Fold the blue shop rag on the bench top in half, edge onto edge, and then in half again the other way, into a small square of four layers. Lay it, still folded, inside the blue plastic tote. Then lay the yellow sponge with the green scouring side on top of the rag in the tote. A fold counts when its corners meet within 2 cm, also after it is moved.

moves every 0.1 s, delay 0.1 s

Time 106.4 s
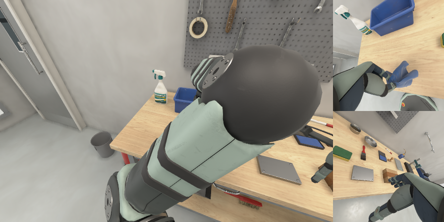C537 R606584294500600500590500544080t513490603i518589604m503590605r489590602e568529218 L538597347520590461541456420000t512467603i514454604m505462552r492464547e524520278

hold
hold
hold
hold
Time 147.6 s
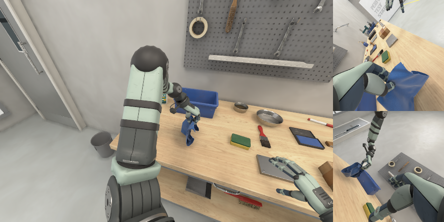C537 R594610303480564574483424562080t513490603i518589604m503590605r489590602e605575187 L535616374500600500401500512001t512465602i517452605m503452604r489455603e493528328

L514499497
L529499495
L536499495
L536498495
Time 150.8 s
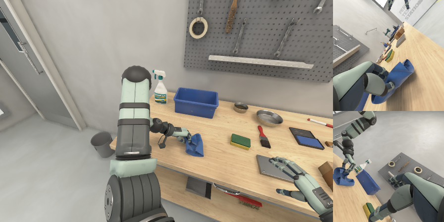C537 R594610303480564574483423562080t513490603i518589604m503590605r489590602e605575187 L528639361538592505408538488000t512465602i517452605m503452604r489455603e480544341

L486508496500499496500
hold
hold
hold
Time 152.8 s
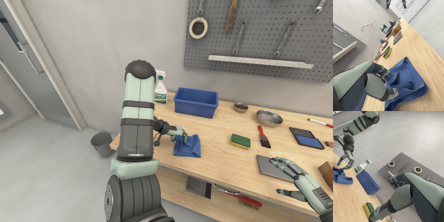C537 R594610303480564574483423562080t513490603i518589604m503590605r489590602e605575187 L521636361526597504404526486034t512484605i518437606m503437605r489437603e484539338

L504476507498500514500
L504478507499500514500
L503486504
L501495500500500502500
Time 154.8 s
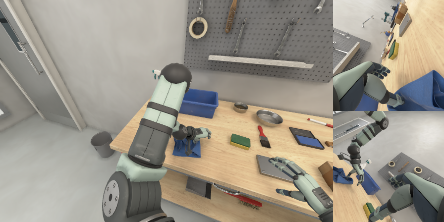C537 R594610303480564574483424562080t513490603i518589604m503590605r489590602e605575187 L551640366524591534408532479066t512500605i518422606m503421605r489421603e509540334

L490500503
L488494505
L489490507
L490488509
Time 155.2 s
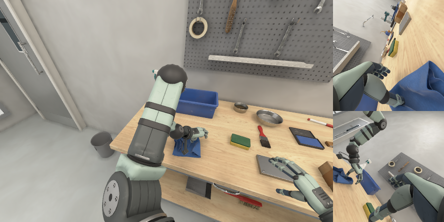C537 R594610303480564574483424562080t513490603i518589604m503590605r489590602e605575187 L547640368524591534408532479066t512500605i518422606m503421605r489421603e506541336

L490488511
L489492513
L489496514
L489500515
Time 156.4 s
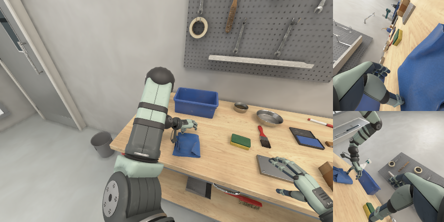C537 R594610303480564574483424562080t513490603i518589604m503590605r489590602e605575187 L536639382524591533408532479066t512500605i518422606m503421605r489421603e498544340

L490479491494504505500
L486483490491505507500t500496500i500504500m500505500
L484487489489506507500t500496500i500504500m500504500r500504500
L483488488489507508500t500496500r500504500
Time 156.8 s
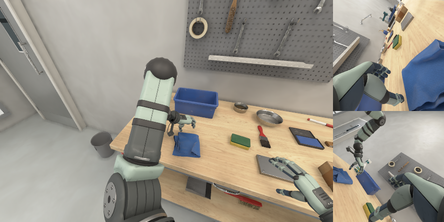C537 R594610303480564574483423562080t513490603i518589604m503590605r489590602e605575187 L531631379519596523404523482058t512496605i518425606m503427605r489424603e498536335

L482488487489507509500t500496500i500503500m500502500
L483488487489506508500t500497500i500501500r500502500
L485489487489506507500t501500500
L490493492493504505500t500499500m500501500
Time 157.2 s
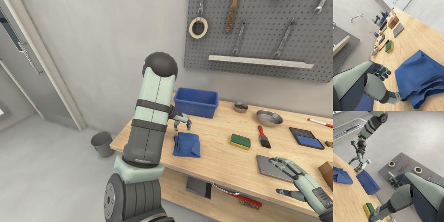C537 R594610303480564574483424562080t513490603i518589604m503590605r489590602e605575187 L524627374509599507401510488051t512492605i518428606m503429605r489428603e499532331

Lt500493500i500504500m500503500
L499499499t500499500i500499500m500501500
Lt500501500i500501500m500499500
Li500499500
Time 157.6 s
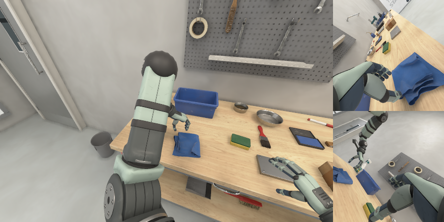C537 R594610303480564574483424562080t513490603i518589604m503590605r489590602e605575187 L522625372505600500401505491047t513489605i518430606m503431605r489428603e498531330

Lt500507500i500494499m500496500
Lt500518498i500483496m500487498r500493499
Lt499530492i500472491m500476494r500480496
Lt498531488i500467485m500468489r500470491
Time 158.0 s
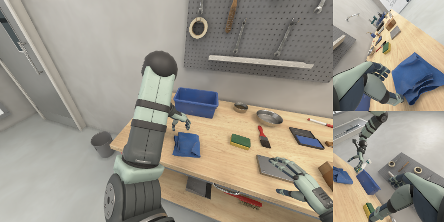C537 R594610303480564574483424562080t513490603i518589604m503590605r489590602e605575187 L522625372505600500401505491068t512501604i518419604m503422605r489425602e498531330

Lt500523487m500471487r500472489
Lt501514489m500482490r500481490
hold
Li500498499r500493495
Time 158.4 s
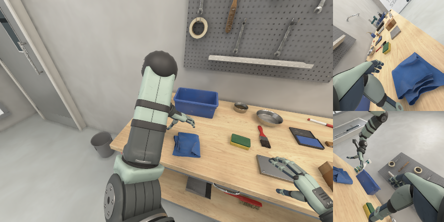C537 R594610303480564574483424562080t513490603i518589604m503590605r489590602e605575187 L522625372505600500401505491081t512530591i518391590m503391592r489394591e498531330

L501500499t500498502i500501501m500502502r500501501
L505507501501501500500t500496504i500504504m500505504r500504504
L510515503501503499500i500505504r500504504
L512519503500504499500t500496503i500505504m500505504r500504504
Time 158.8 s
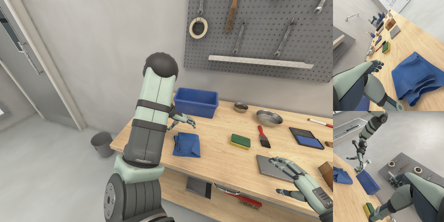C537 R594610303480564574483423562080t513490603i518589604m503590605r489590602e605575187 L524627373505600501400505493081t513529592i518392592m503393594r489394592e499532331

L512519504500503499500t500497502i500505503m500504503r500503502
L512518504500503499500i500504503
L512517503500504499500t500498502
L510516502500503499500t500499501i500499500
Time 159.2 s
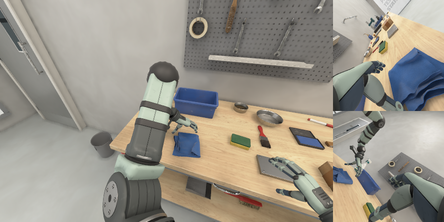C537 R594610303480564574483424562080t513490603i518589604m503590605r489590602e605575187 L529636375507600500400507498081t513525594i518398596m503397597r489397594e500539336

L508515501501502499500t500498501i500502501m500502501
L504512500t500500499i500501500m500500501
L501510499t500499501i500502501
L500509499500500500500i500499500m500499500
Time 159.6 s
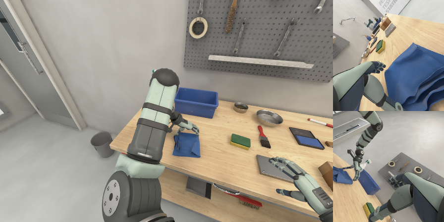C537 R594610303480564574483424562080t513490603i518589604m503590605r489590602e605575187 L532643376508600500400508501081t513524595i518399597m503398598r489397594e501545340

L499509499t500500501
L499509499
L500508499t500500499
L500504498
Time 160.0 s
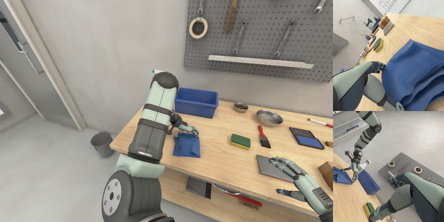C537 R594610303480564574483424562080t513490603i518589604m503590605r489590602e605575187 L532647376508600500400508501081t513524596i518398597m503398598r489397594e501549342

Lt500499500
hold
hold
L498500499t500498501i500503501m500502501r500501501
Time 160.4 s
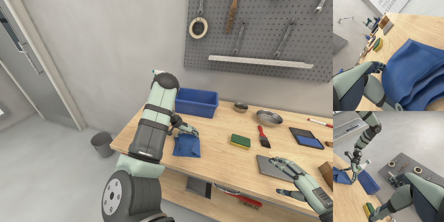C537 R594610303480564574483423562080t513490603i518589604m503590605r489590602e605575187 L532648376507600500400507501081t512523596i518398597m503398598r489397594e501549342

L497499499500500499500t500497502i500504502r500505503
L496498499t500493504i500506503m500503501r500507505
L496498498t500488505i500507503m500504501
L496499499500500499500t500488505i500506503
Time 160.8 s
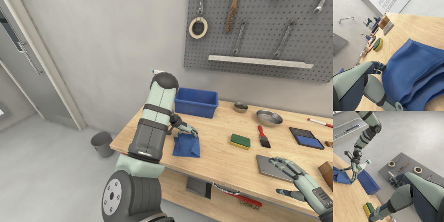C537 R594610303480564574483424562080t513490603i518589604m503590605r489590602e605575187 L531647376508600500400508501081t513521597i518403599m503400599r489402598e501549342

L496498499500500498500i500505502m500503501r500502501
L496499499t500491504
L497499499t500492503i500503501m500502501r500502501
L497499499t500492502i500503501m500502501r500502501
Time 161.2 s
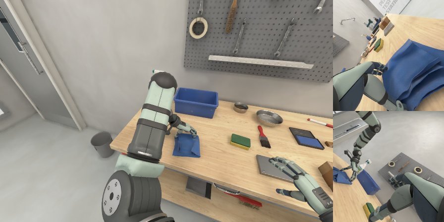C537 R594610303480564574483423562080t513490603i518589604m503590605r489590602e605575187 L530646376509600501400509501081t513514601i518408601m503403600r489405600e500549343

L497500499t500493502i500503502m500503502r500503501
L496500499t500493502i500503502m500503502r500503501
L496499499500499498500m500503502r500503501
Lt500493502i500503502m500503502r500503502
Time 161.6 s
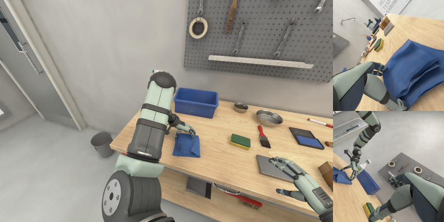C537 R594610303480564574483423562080t513490603i518589604m503590605r489590602e605575187 L529646376509600500400509501081t513508602i518412603m503406602r489408601e499549343

L499500499500500499500t500493502i500504502m500505503r500503501
Lt500490503i500507503m500506503r500506501
hold
Lt500490503i500506502m500505502r500504500
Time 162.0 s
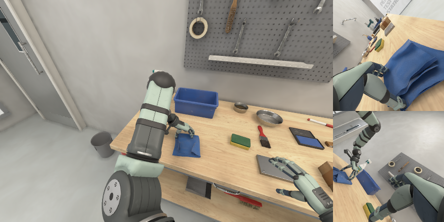C537 R594610303480564574483423562080t513490603i518589604m503590605r489590602e605575187 L529646377510600500400510500078t512505604i517416606m503412605r490413602e499548343

Lm500503501r500503500
Lt501490502i500505500m500506500r500504500
Lt501495501i500501499m500503499r500505500
L500501499499500498500
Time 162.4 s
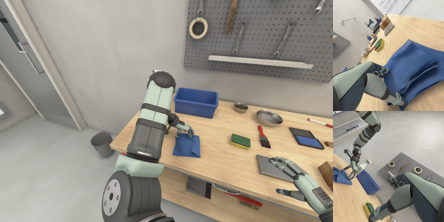C537 R594610303480564574483423562080t513490603i518589604m503590605r489590602e606575188 L529645377509600501400509500069t512501606i517423607m503417606r490418602e499548343

L500500499497500494500t501501500i500494499m500497500r500498500
L501499499496501491500t500504499i500493499r500495500
L502500499495501492500t501509498i500490498m500493500r500490500
L503501499496501495500t501505499i500495499m500497500r500495500
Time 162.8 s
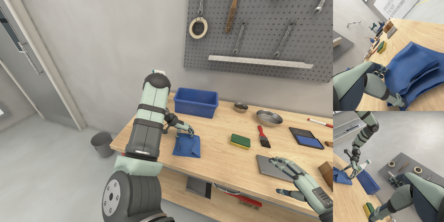C537 R594610303480564574483423562080t513490603i518589604m503590605r489590602e605575187 L529645377517598496401517500076t512505605i517417606m503415606r490416602e495550344

L504503498t501507498i500494498m500495499r500494499
L505504497499500500500t501504499i500499500m500499500r500499500
L504505498499500501500t501505498i500496499m500496499r500496499
L503506498499500501500t502507496i500494497m500494497r500494497
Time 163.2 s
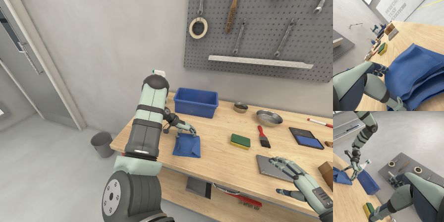C537 R594610303480564574483423562080t513490603i518589604m503590605r489590602e605575187 L532645376518598493402518501081t511514602i518411604m503411605r489410602e494552345

Lt501509494i500491495m500490495r500491495
L499505499500500500500t501510492i500488493m500489493r500489493
L499506499500500504500t501510492i500489493
L499506499500500507500t502506494i500492494
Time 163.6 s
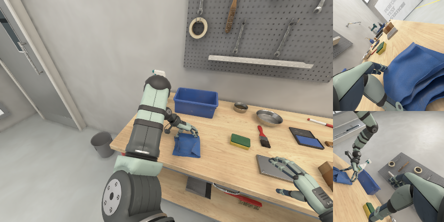C537 R594610303480564574483424562080t513490603i518589604m503590605r489590602e605575187 L532646376515599493401515501081t512525595i517404601m503400600r489400596e495552345

L500504498500500507500t502504496i500495496
L501503498500500506500t502502498i500496497
Lt500497503i500497497
Lt499495505i501497496
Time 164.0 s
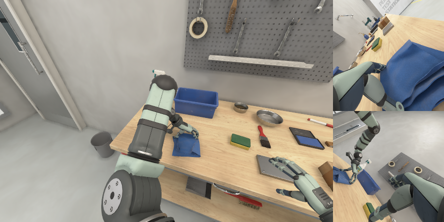C537 R594610303480564574483423562080t513490603i518589604m503590605r489590602e605575187 L532649376505600493400505501081t514530590i517400599m503397597r489397594e500551344

Lt499495505i501496495
Lt499495504i501497495
Lt499495503i500499498
L500501498t499498501i500502502m500501500r500502501
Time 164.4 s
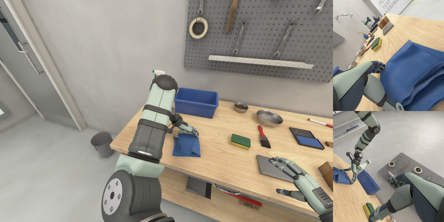C537 R594610303480564574483423562080t513490603i518589604m503590605r489590602e606575187 L532648376505600493400505501081t514526595i518397594m503397597r489397594e501551344

Lt499494503i499505504m500502501r500505504
Lt500490505i499508504m500504501r500506504
L499500499500499500500t500488506i500508504m500504502
L498500499m500504502r500503502
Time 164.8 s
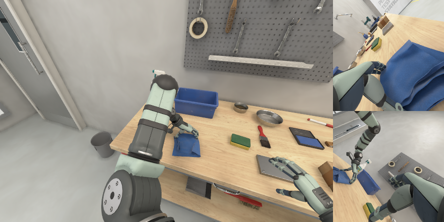C537 R594610303480564574483423562080t513490603i518589604m503590605r489590602e605575187 L532648376504600493400504501081t513525595i517401598m503399598r489401597e501551344

L497500499t500490505i500503502r500502501
L497500499t500490504i500503501m500503501r500503501
L497501499t500490504i500503502m500503502r500503502
L497500499t500490504i500504502m500503502r500503502
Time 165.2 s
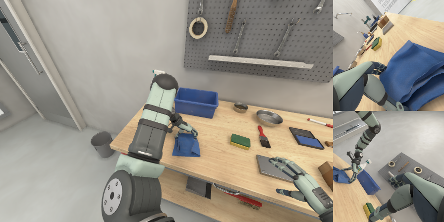C537 R594610303480564574483423562080t513490603i518589604m503590605r489590602e605575187 L531648376503600493400503500081t513518599i517407601m503403600r490405599e501550343

L497500499t500490504m500503502r500503502
L497500499t499490504i500504502m500504502r500503502
L497500499t499490503i500504502m500504502r500503502
L497500499t499491503i500504502r500503501
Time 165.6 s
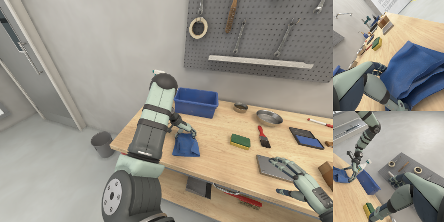C537 R594610303480564574483423562080t513490603i518589604m503590605r489590602e605575187 L530647376503600493400503500081t514513601i517410603m503407602r490408601e500550343

L497501499t499490502i500504502m500504502r500504500
L497501499t499489503i500506503m500507503r500504500
Lt499491502m500505502r500506500
Lt499495502m500505502
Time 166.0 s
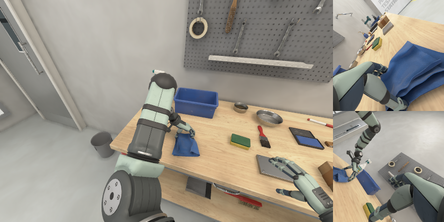C537 R594610303480564574483423562080t513490603i518589604m503590605r489590602e605575188 L529647377503600493400503500081t513507603i517414605m504412605r490412602e500550343

Lt500497501i500501500m500502500r500505500
Lt500500501m500501500
Lt500501500i500498499
Lt499497501i500501499m500503500r500504500
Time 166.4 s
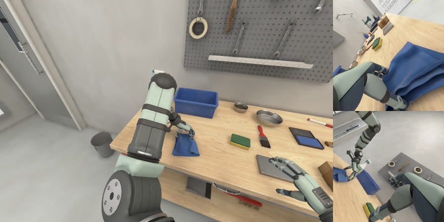C537 R594610303480564574483423562080t513490603i518589604m503590605r489590602e605575188 L529646377504600493400504500078t513507604i517418606m504414605r490418602e499550343

Lt499498501i500500499r500504500
hold
hold
Lt500499500
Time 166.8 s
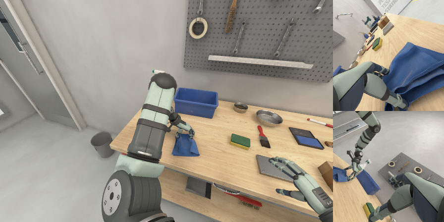C537 R594610303480564574483423562080t513490603i518589604m503590605r489590602e605575188 L529646377504600493400504500075t513507604i517421607m504417605r490421602e500550343

Li501497498
hold
hold
L499503499t499500500i500496498m500499500r500499500
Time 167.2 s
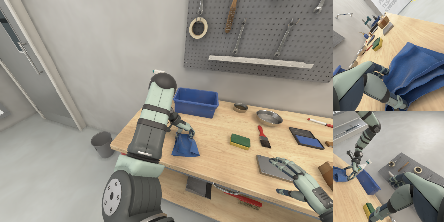C537 R594610303480564574483423562080t513490603i518589604m503590605r489590602e605575187 L529646377504600493400504500076t513507604i518421607m504417605r490421602e499550343

L500503499t499501500i500495498r500497500
L501504499t499502500i500492498m500495500r500493500
L501504499t500503499i500491497m500496500
L501504499t500501500i500491498m500495500r500493500
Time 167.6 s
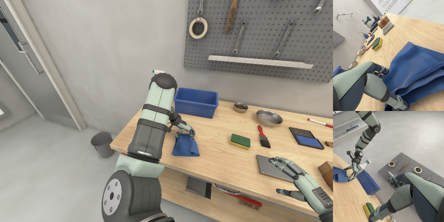C537 R594610303480564574483423562080t513490603i518589604m503590605r489590602e605575188 L530647377504600493400504500081t513509604i517417606m504414605r490417602e500550343

L501505499t500502499i500493497m500497499r500496500
L501505498t499500500i500496499m500496500r500495500
L500505498t499501499i500497499m500496499r500496499
L500505499t500502499i500497499m500493498r500494498
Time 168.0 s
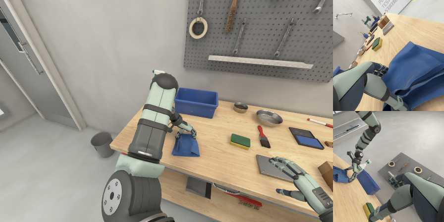C537 R594610303480564574483423562080t513490603i518589604m503590605r489590602e605575188 L531647376503600493400503500081t512514602i517409603m504410605r490411602e501550343

L500506499500500499500t500503497i500496497m500493496
L501506499t500500498i500498498m500495497
Lt500502497i500495497m500493496r500495497
L500498499t499505496i500493495m500494496r500492495
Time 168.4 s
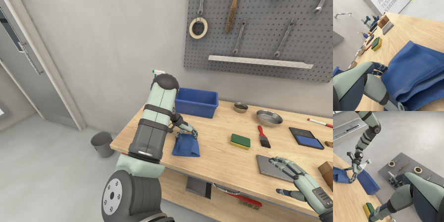C537 R594610303480564574483423562080t513490603i518589604m503590605r489590602e605575188 L532648376503600493400503501081t512518599i518407601m504403601r490406600e501550343

L500488499t500507495i500494496m500497497r500494496
L498481499501499499500t500498502i500505503m500507504r500507504
L494478498502497500500t501490507i500510507m500512507r500513506
L490481498504493501500t501490506m500512506
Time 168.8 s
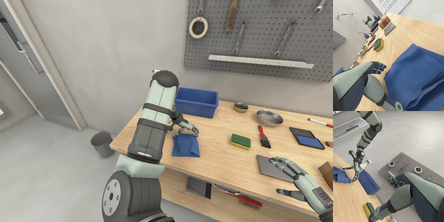C537 R594610303480565574483424562080t513490603i518589604m503590605r489590602e605575187 L532644376504600494400504500081t512523596i518401598m504400599r490401597e501547341

L487486500506489502500t500491504i500510504m500511503r500510502
L485489501508487503500t500492503i500510502m500510501r500510500
L483490501508486503500t500490502i500510500m500511500r500511500
L483491501508486503500t500489501i500508499m500512500r500511500
